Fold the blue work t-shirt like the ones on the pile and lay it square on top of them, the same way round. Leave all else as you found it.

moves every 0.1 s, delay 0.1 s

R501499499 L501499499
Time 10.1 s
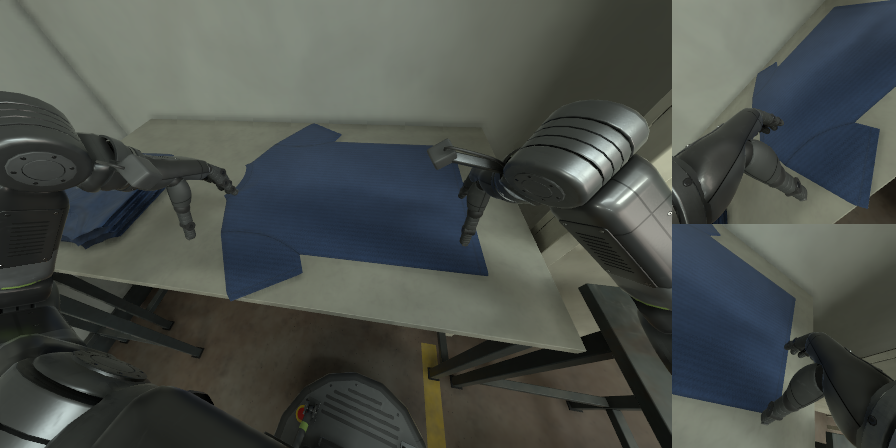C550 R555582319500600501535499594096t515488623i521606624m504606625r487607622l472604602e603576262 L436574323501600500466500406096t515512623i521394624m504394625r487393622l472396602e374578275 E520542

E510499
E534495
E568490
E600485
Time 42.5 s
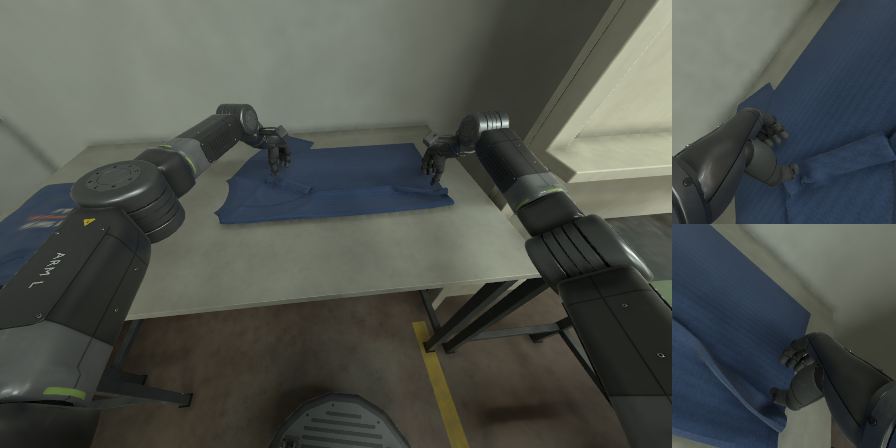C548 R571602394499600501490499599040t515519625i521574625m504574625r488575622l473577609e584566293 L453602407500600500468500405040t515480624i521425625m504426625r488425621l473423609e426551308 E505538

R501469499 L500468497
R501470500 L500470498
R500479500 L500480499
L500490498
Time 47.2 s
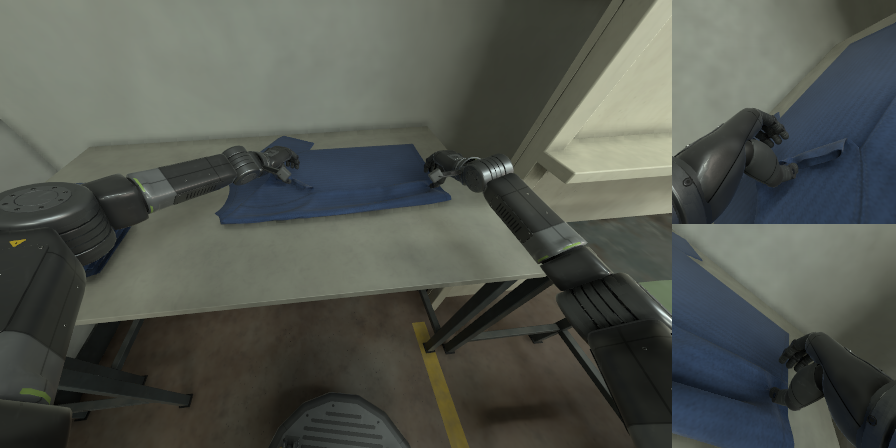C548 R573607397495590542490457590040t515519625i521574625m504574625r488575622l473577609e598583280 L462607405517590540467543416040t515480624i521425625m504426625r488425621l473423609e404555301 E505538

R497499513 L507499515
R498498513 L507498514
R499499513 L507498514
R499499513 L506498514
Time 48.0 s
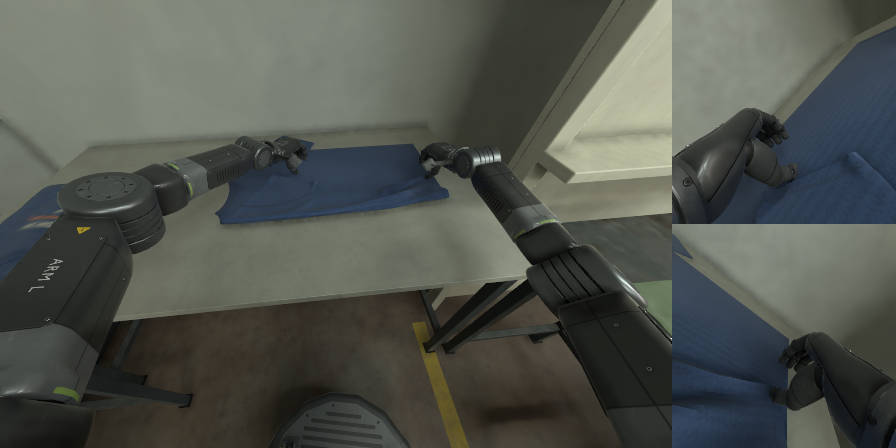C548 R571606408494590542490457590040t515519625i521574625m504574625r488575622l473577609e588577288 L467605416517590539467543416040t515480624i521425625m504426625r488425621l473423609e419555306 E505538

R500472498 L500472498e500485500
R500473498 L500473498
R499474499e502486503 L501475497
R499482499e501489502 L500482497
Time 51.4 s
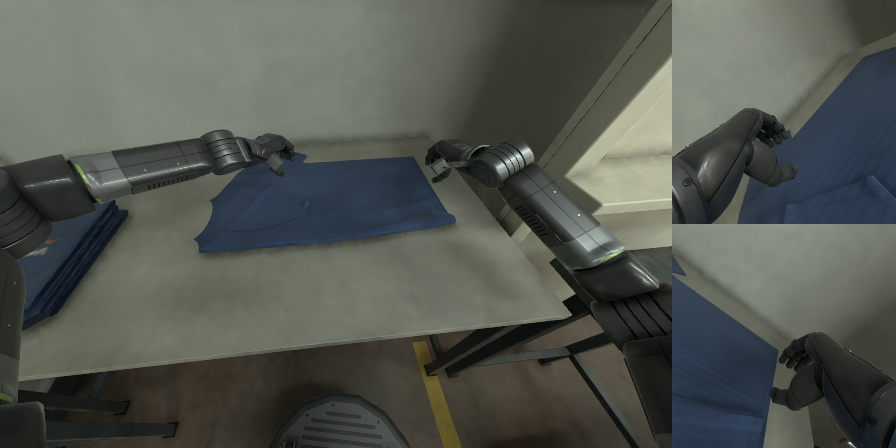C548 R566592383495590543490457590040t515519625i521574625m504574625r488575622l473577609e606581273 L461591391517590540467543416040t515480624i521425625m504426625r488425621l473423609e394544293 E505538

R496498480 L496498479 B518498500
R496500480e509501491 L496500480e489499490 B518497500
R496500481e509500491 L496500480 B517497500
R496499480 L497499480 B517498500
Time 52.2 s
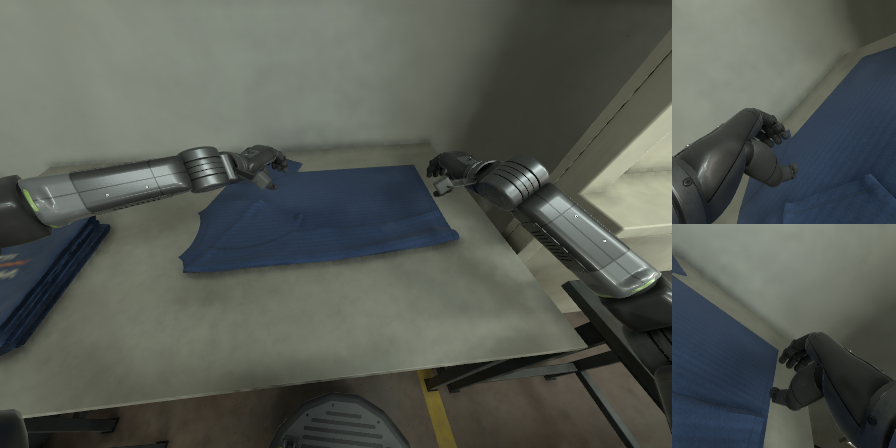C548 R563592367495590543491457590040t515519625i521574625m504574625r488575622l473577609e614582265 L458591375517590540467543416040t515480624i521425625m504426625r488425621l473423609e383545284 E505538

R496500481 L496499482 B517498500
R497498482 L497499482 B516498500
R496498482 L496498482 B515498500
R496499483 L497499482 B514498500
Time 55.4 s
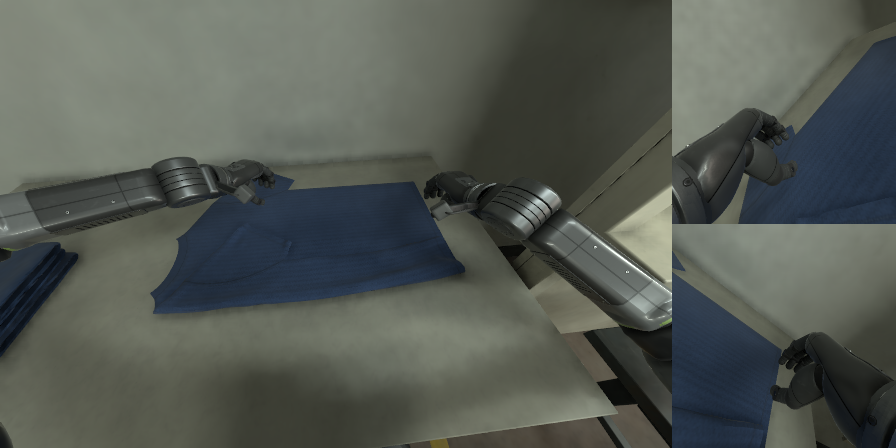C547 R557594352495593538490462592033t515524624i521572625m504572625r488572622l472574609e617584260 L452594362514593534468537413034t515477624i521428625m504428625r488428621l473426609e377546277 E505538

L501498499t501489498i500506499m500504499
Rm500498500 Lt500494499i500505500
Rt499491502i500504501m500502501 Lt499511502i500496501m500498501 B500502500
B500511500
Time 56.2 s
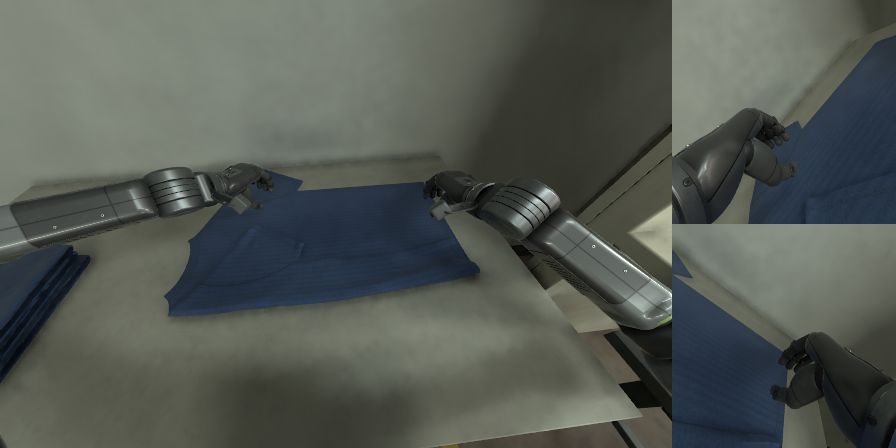C547 R556594352495592538490462592034t515523625i521571625m504572625r488572622l472574609e618584260 L451593360514592536468539414034t515478624i521429625m504429625r488428621l473426609e375548273 E505538

B501529500
hold
hold
hold
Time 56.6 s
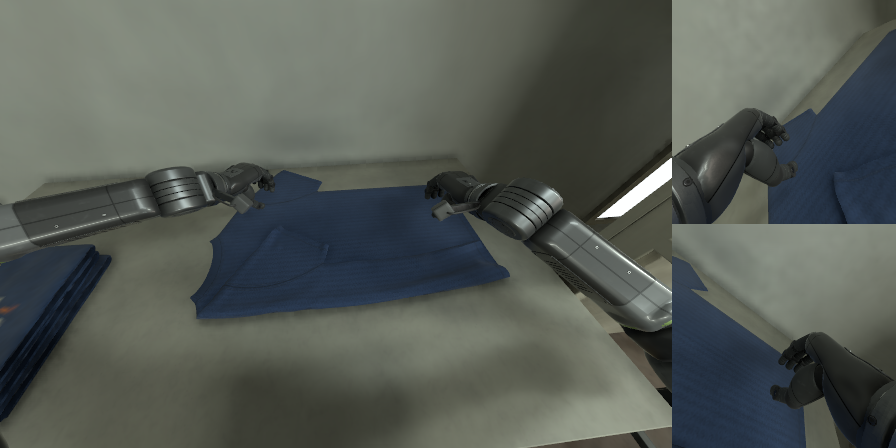C548 R558594351495593538490462592034t515523625i521571625m504572625r488572622l472574609e618584260 L453593360515592536468539414034t515478624i521429625m504429625r488428621l473426609e376547274 E505538

hold
hold
hold
hold
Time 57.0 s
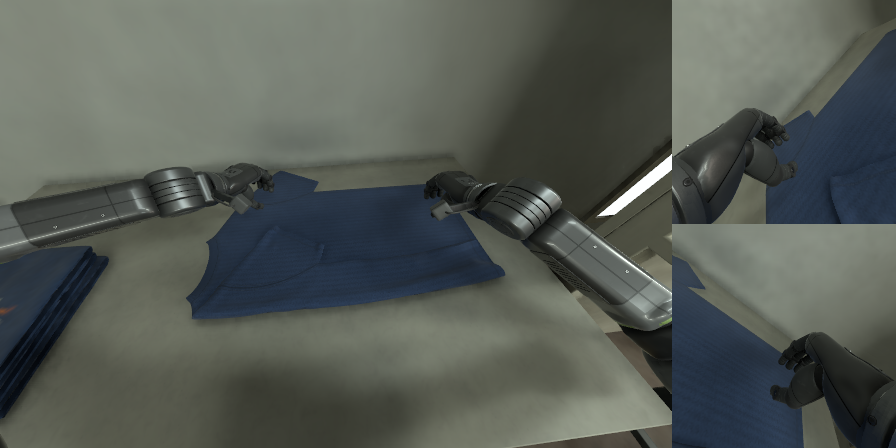C547 R557594351495593538490462592034t515523625i521571625m504572625r488572622l472574609e617584260 L452593360515592536468539414034t515478624i521429625m504428625r488428621l473426609e375548274 E505538

hold
R501499501t500502500m500499500r500499500 Lm500501500
R501499509498500500500t500503500i500499500r500496500l500497500 L502499502t500499500r500503500l500503500
R501499519495500499500t501509498i500496499m500498499 L502500506499499501500t501490498i500505499m500503499
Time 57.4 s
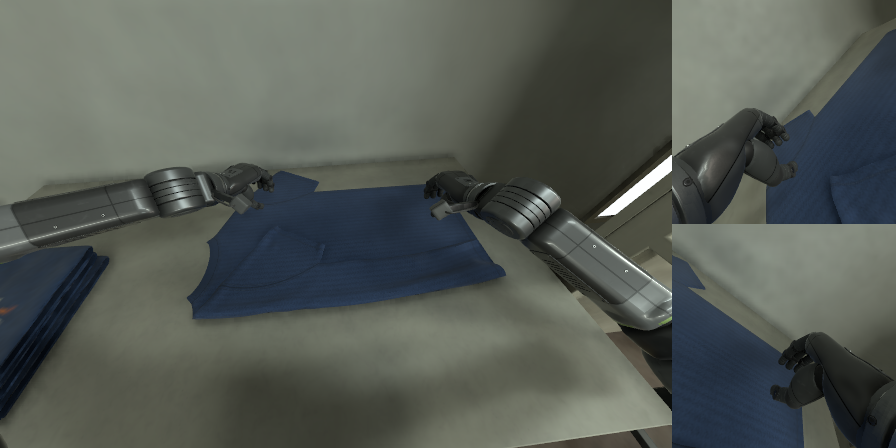C547 R557594352495593538490462592033t515523625i521571625m504572625r488572622l472574609e617584261 L452593360515592536468539414034t515478624i521429625m504429625r488428621l473426609e374548274 E505538

R503500525494500499500t500501500i500498500m500498500r500498500l500498500 L504502512497499501500t500499500i500502500m500502500r500501500l500501500
R504501527494500499500t500504499i500498500m500499500l500499500 L505504517496499501500t500495500i500503500m500502500r500501500l500501500
R505502526494500500500t500509498i500496500m500498500 L507504523495498502500t501485496i500508498m500505499
R505501525494500500500t499500500i501500500m500500501 L507504527494497502500t500499500i500501500m500501500
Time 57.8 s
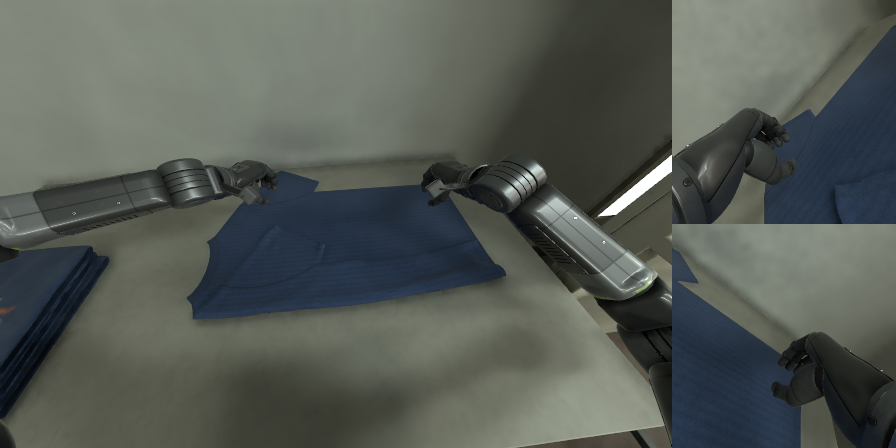C548 R558595362496595530490470595026t515528624i521569625m504570625r488569622l472571609e612583267 L453595366513594532468535412026t515473624i521432625m504432625r488430621l473429609e377547278 E505538

R506501525495500499500t500495501i500501500m500499500 L509504530493497502500t500505502i500498501
R506501526495500499500 L510505532493497502500t499510503m500498501e529492528
R507502525495500499500 L511505533493497503500e533492529
R508502524494500499500 L511504534493497503500e537492529
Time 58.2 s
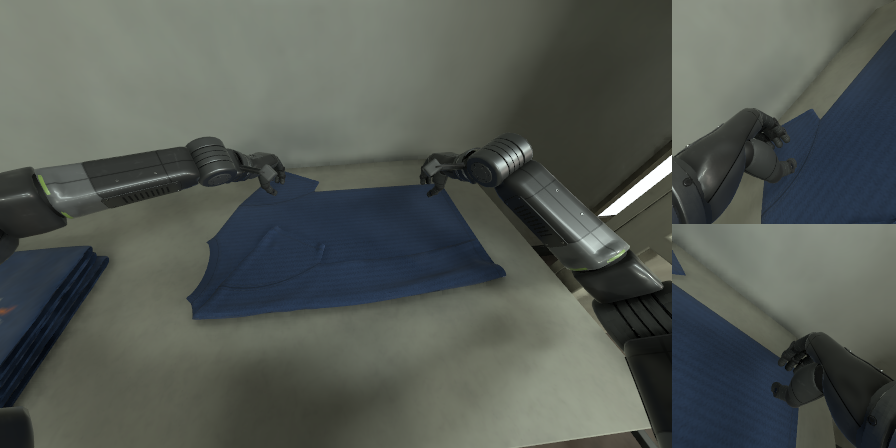C548 R560596372497598522489478597027t515526624i521569625m504569625r488569622l472571609e607580275 L457598378509597523471525407026t515474625i521432625m504432625r488431621l473429609e387544288 E505538

R509503524494501499500 L511505535492497503500
R510503523495501499500 L511504535493497503500
R511505522495500499500 L510506533493497503500
R513504521494500499500 L508505530494497503500
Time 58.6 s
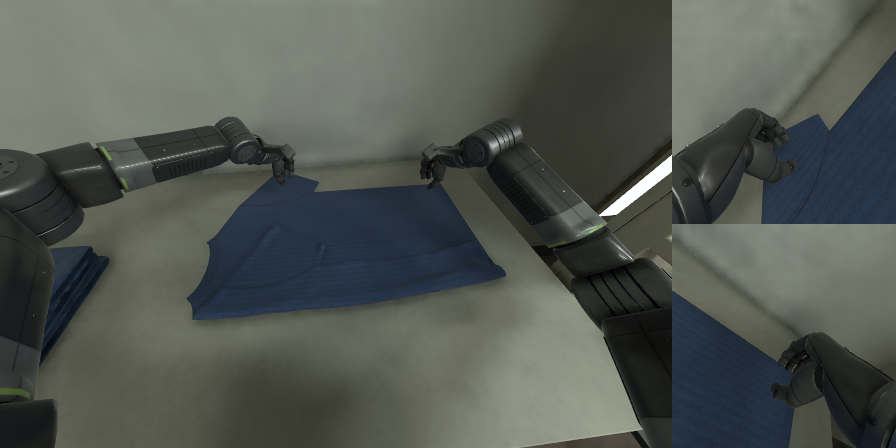C548 R565599382498599513490487599028t515526624i521569625m504569625r488569622l472571609e598575283 L461601393504599511475512404027t515474625i521432626m504432625r488431621l473429609e406543301 E505538

R515505520494500499500 L507505526495498502500
R516506519495500499500 L506503521496498501500
R518507518495500499500 L505502514497498501500
R518506515495501499500 L503500508
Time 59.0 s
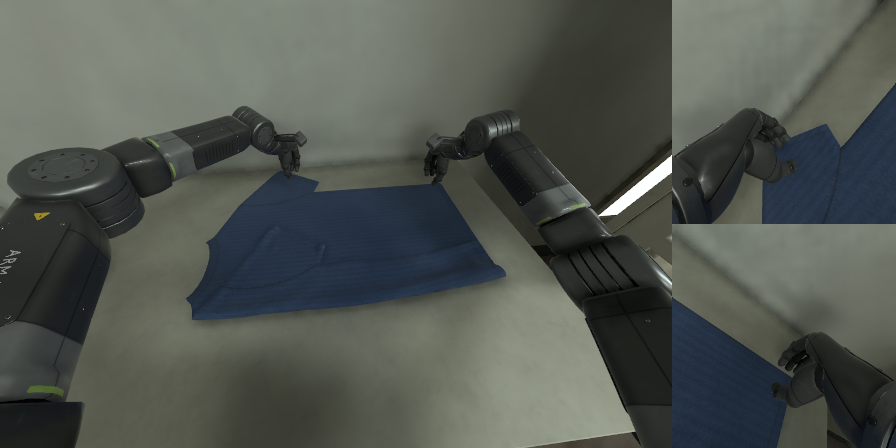C548 R570601389499600505489495599028t515526624i521569625m504569625r488569622l472571609e593571287 L463603401502600505477505403027t515474625i521432626m504432625r488431621l473429609e416546306 E505538

R512504508 L501499503
R504501502499500500500 L500498500500500500500
L500498499
R500498499
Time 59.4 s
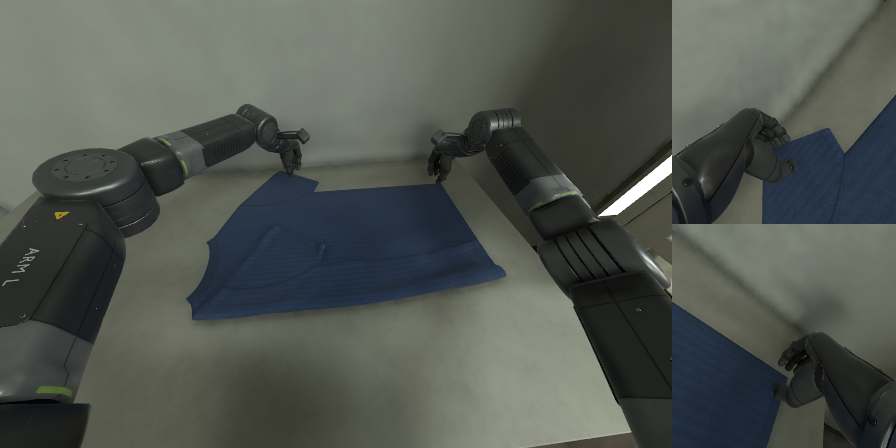C548 R574603392499600501490499599028t515526624i521569625m504569625r488569622l472571609e587568291 L464603402501600504477504403027t515474625i521432626m504432625r488431621l473429609e421548307 E505538

hold
hold
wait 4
R500503497 L498502501500502500500
R499508497 L497506502500503500500
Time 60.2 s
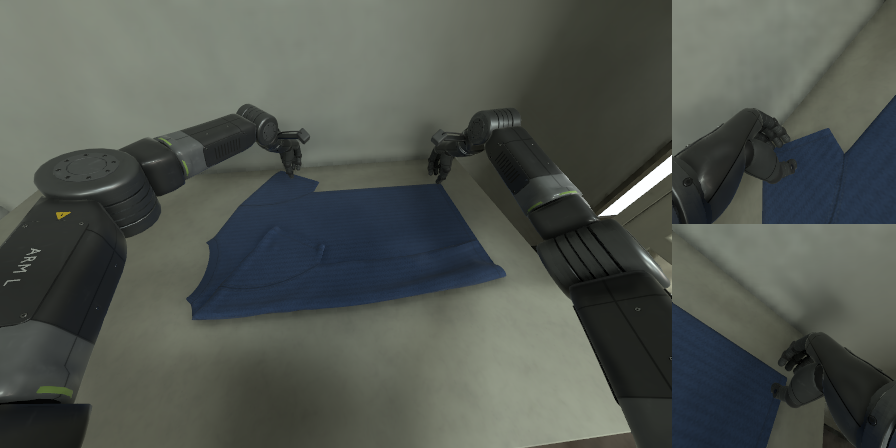C548 R574603392499600501490499599028t515526624i521569625m504569625r488569622l472571609e587567291 L464603403501600504477504403027t515474625i521432626m504432625r488431621l473429609e421548307 E505538

R499510497 L497510503499504501500
R499510498 L497510503499504500500
R500510498 L497508503500504500500
R500509498 L497507502500504500500
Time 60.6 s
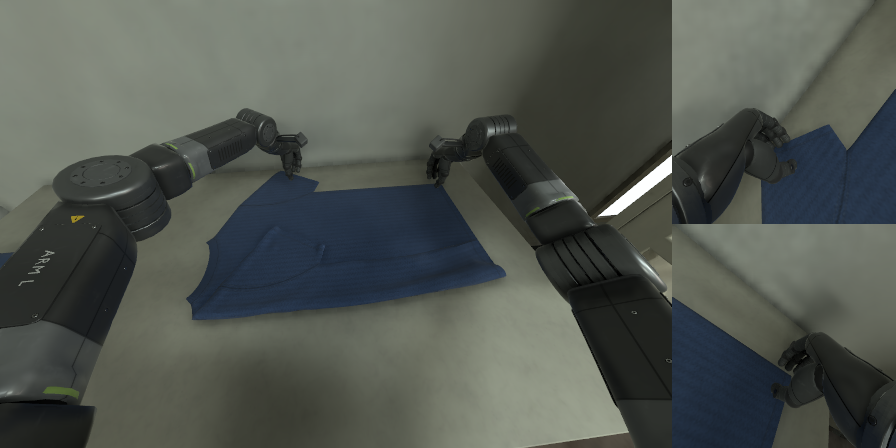C548 R574607391499600501490499599028t515526624i521569625m504569625r488569622l472571609e588570290 L462607404501600502472503404027t515474625i521432626m504432625r488431621l473429609e424552308 E505538

R500505498 L498504501
hold
hold
hold
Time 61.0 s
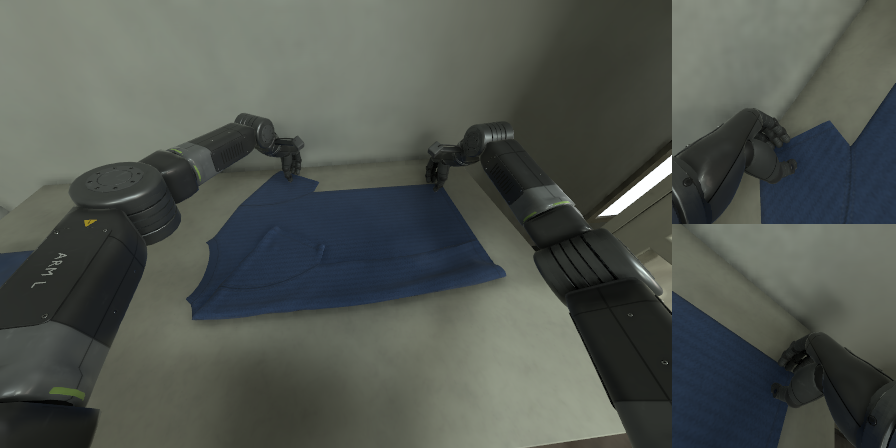C548 R574610391499600501490499599028t515526624i521569625m504569625r488569622l472571609e588571290 L462609405501600502469503405027t515474625i521432626m504432625r488431621l473429609e425553308 E505538

L500500498
R500501498 L500501498
R500502498 L500502498
R500503499 L500502498
R499502499 L500502498
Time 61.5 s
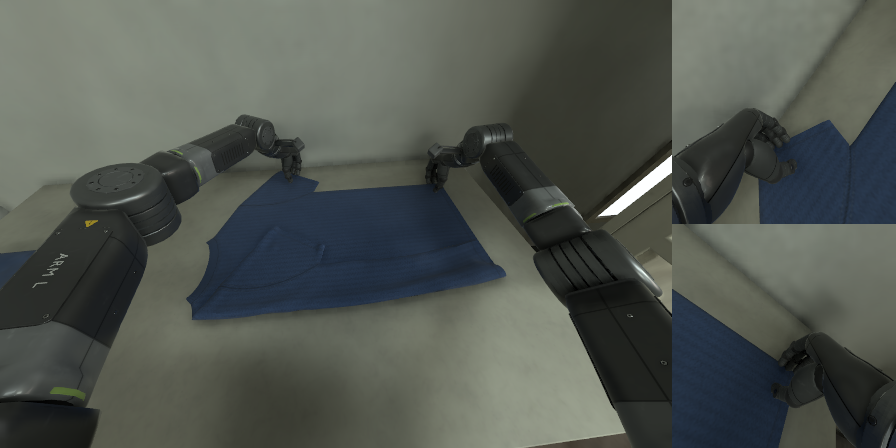C548 R574610391499600501490499599028t515526624i521569625m504569625r488569622l472571609e588572290 L462610405501600502469503405027t515474625i521432626m504432625r488431621l473429609e425554308 E505538

R499502499 L500502498
R499502498 L500502499
R500502499 L500502499
R500502499 L500502498
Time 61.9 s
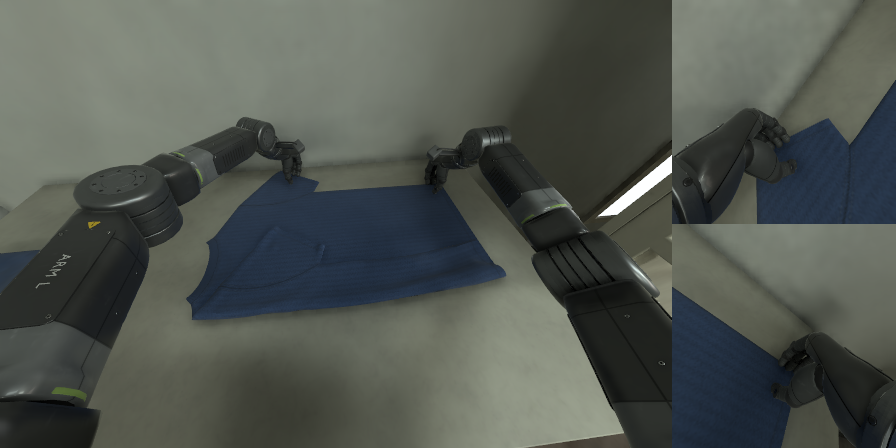C548 R574612391499600501490499599028t515526624i521569625m504569625r488569622l472571609e588572290 L462611405501600502469503405027t515474625i521432626m504432625r488431621l473429609e426555308 E505538

R500502499 L500502498
R500503498 L499503498
L500504499
hold
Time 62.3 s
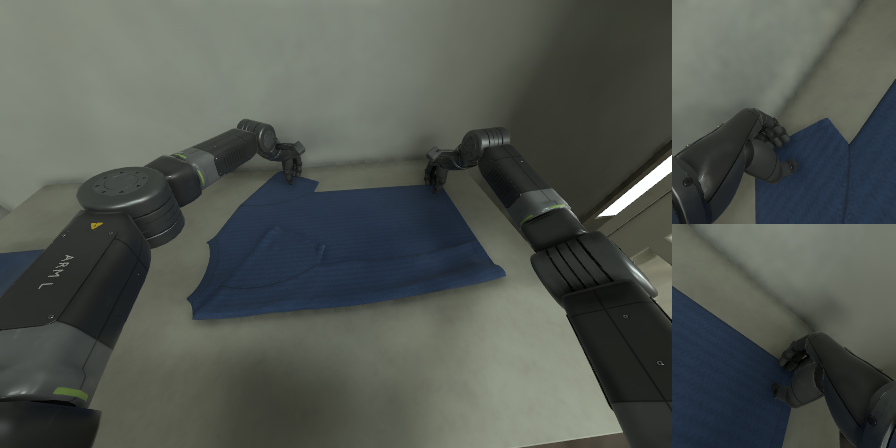C547 R574612392499600501490499599028t515526624i521569625m504569625r488569622l472571609e587573290 L462612406501600503469503405027t515474625i521432626m504432625r488431621l473429609e426555309 E505538

R500504499t499499500 Li501500500
Rt500501500r500496500l500496500 L499504498t500499500i501501500m500501500r500502500l500502500
R500504498t500509498i500496499m500498499r500495500l500495500 Lt500498500i500502500m500502500
R500503497t502521494i500490498m500495499 L499504497t501495499r500505500l500505500
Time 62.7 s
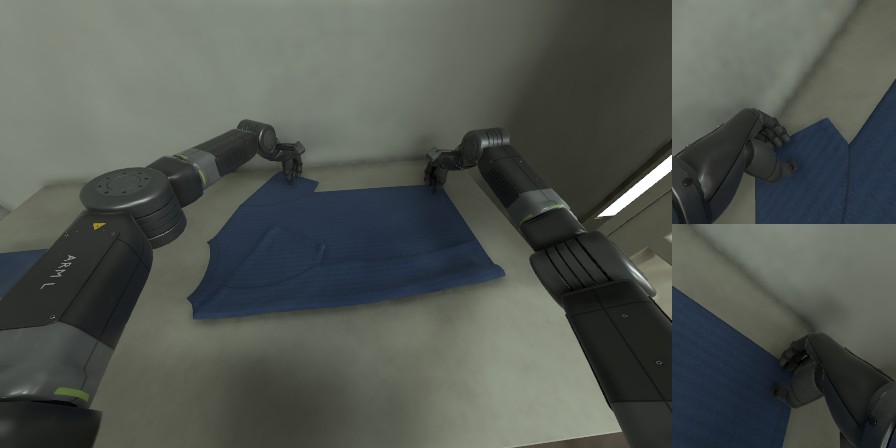C547 R574612392499600501490499599027t515526624i521569625m504568625r488567622l472569609e587573291 L462612406501600503469503405026t515474624i521432625m504432625r488432621l473430609e426556309 E505538

R500503497t504533487i499483495m500491497 L499504497t501486497i499507498m500503499r500506500l500506500
R501502497t505535482i499480493m500489497r500498500l500498500 L499503496t503475492i499513496m500506498
R501502496t503523487m500491497r500497500l500496500 L499503496t504469487i500517494m501509497r500503500l500503500
R501502496t503522488r500496500 L498502496t504471485i500516494m501509497r500503500l500502500
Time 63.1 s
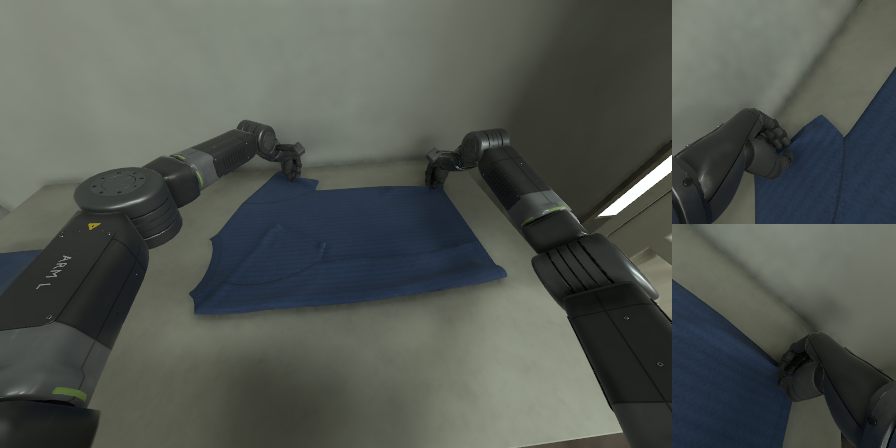C548 R574613391499600501490499599000t517546619i520560623m504559622r488563622l472565609e588573290 L462612405501600503469503405000t516456620i521441623m504439623r488438621l473436609e424555308 E505538

R501502496t503520490i500485495m501495499r500496500l500496500 L499501496t503478488r500503500l500503500
R501503496i500484494m501495499r500497500l500497500 L499502496t503477487i499517494m500506498r500503500l500503500
R500503496i500484495r500497500l500497500 L499503496t503479489r500503500l500503500
R500504495t503521489i499481494m500493498l500497500 L499503496t503477487i498519493m500507498l500503500
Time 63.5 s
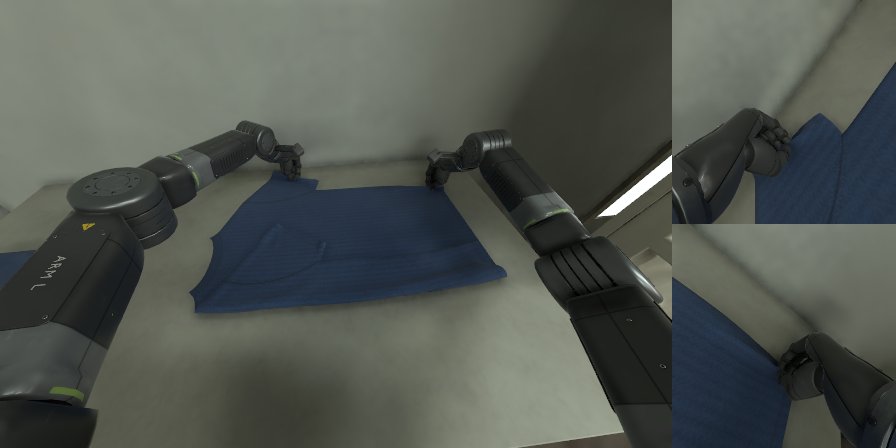C547 R574613390499600502490498599000t517547619i521561624m505558623r488559622l472561609e589574289 L461612404501600503469503405000t517453619i522440624m504442623r488441621l472439609e423555308 E505538

Rt502521489i499482494r500498500 L499503496t503478488m500507498r500503500l500503500
R501504496t503527484i499478491m500491497r500498500 L499504496t504476485i498522491m500508497
R501505496r500498500l501498500 L498504496t504476486r500502500l500502500
R501504495t504530481i500476490m500490496r500498500 L497504496t506472483i501524490m501509497
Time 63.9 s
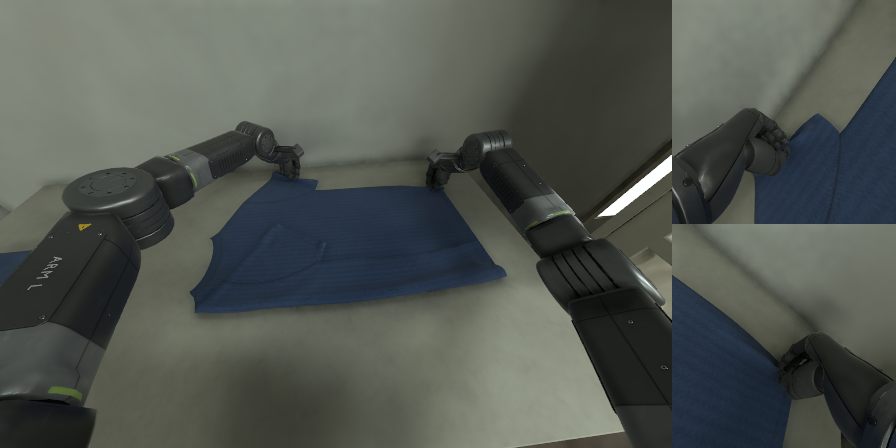C547 R574613390499600502489498599000t516547620i519561625m504557624r488556622l472558609e590574289 L462612404502600503469504405000t514453619i517440624m503444623r488445621l472443609e422555308 E505538

Ri501475490 L497504496t506471482m501509497r500501500
R502504496t505531480i501474489m501490495r500499500l500499500 L499504496t505471481i502526489m501510496r500501500l500501500
Rm501490495r500499500l500499500 Lt503471481i497526488r500502500l500502500
Rm501489495r500499500 L500504497i496527488m501508496
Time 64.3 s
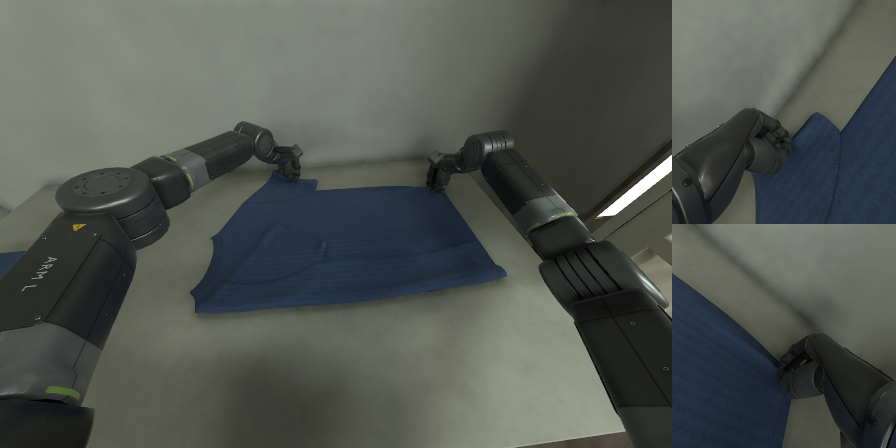C547 R574613389499600502490498599000t516547620i520561625m504556624r488554622l473556609e591575288 L461612403502600503469504405000t517451619i522440625m504446623r488446621l472444609e421555308 E505538

Rt505532479r500499500l500499500
Lt504471481r500501500
Ri500474488r500499500 L499504498m501509496l500501500
hold
Lt503470480i497528488r500501500
hold
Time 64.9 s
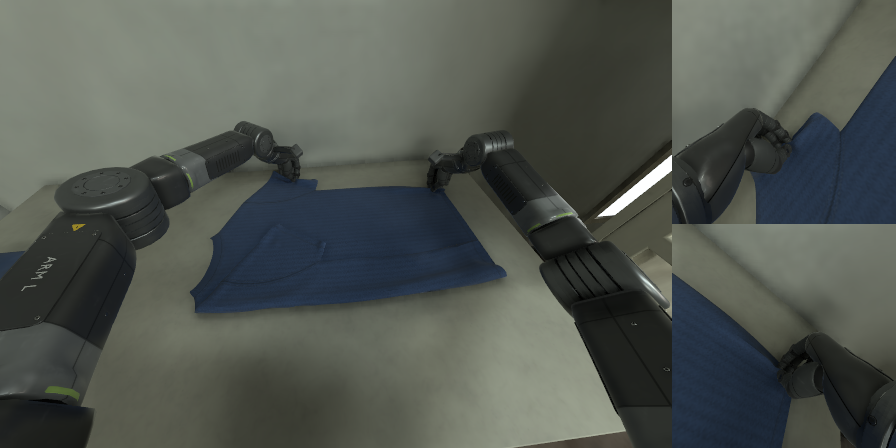C547 R574613389499600502490498599000t516547620i519561625m504556624r488553622l473555609e591575288 L461612403502600503469504405000t518451620i522440626m505446624r488448621l472446609e421555308 E505538

Li497528487
Lt504469479m500510495r500501500l500501500
Li498529486
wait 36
R500500498 L499493497498500501500
R500496498498500499500 L499481496
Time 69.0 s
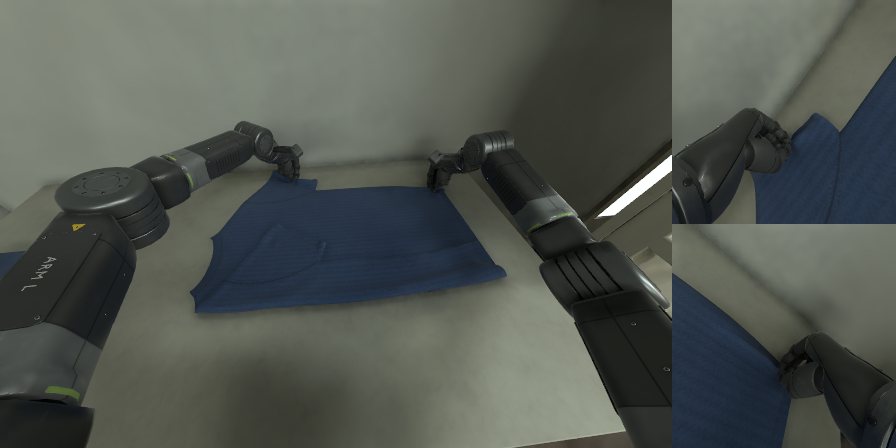C547 R574613389499600502490498599000t516547620i519561625m504556624r488553622l473555609e591575288 L461612403502600503469504405000t518451620i521440626m505446624r488449621l472447609e420554308 E505538

R501492497 L500471494498499501500
R501488496i501473488 L500468491
R500486495 L501468488500498501500
R500487495l500499500 L502470486500497500500
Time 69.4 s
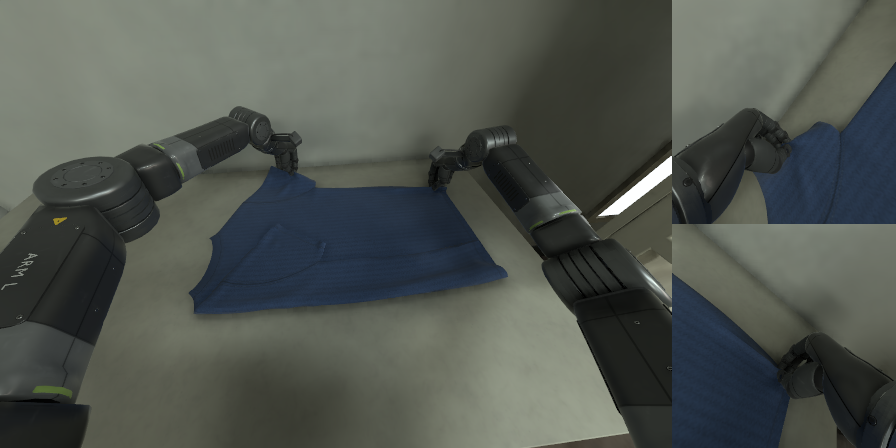C548 R575610387500600500490500599000t516547620i519561625m504556624r488553622l473555609e592573287 L461602400500600501470501405000t518451620i521440626m505446624r488449621l472447609e417548306 E505538

R500489494 L502472485500496500500
R501490493m500489495 L502473483499495500500e490480493
R501491492 L502474481500494500500
R501491491r500499500 L502475480500494500500
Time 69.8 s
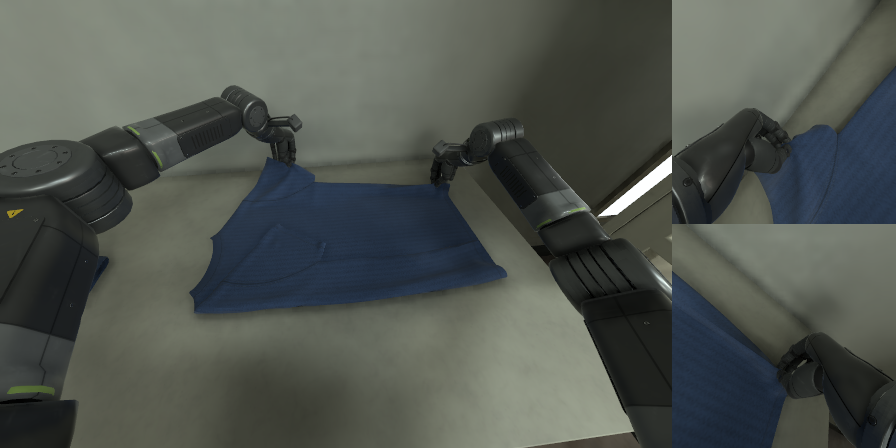C548 R575606386500600500490500599000t516547620i520561625m504556624r488553622l473554609e593573287 L462592395500600501475501403000t518451620i521440626m505446624r488449621l472447609e413542304 E505538

R501491491t505532479i500472488 L502477478500494500500
R501492491m502489495 L503478476499493500500
R501493491l500499500 L503481474499493500500
R500494490t506532479i499472487r500499500 L504483474499492500500
